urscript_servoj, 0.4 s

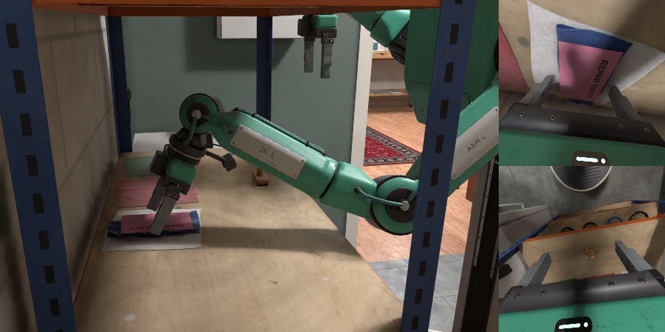R joints 129 29 -106 121 -58 78 -97, 418 -70 261, 0 0 -100, 0 100 0, 110. L joints 49 5 -22 73 11 -92 22, 798 160 27, 45 3 -89, -6 100 0, 96. Torso joints 705. Camera 767 940 367, -18 -94 -31, -98 18 0
servoj([2.2583, 0.5101, -1.8562, 2.1049, -1.0152, 1.3562, -1.6949]) # right
rq_move(0) # right
servoj([0.8479, 0.0839, -0.3900, 1.2703, 0.1889, -1.5987, 0.3925]) # left
rq_move(31) # left
set_torso([0.705])

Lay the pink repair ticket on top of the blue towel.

servoj([0.8695, 0.0831, -0.3844, 1.2941, 0.1937, -1.6434, 0.3916]) # left
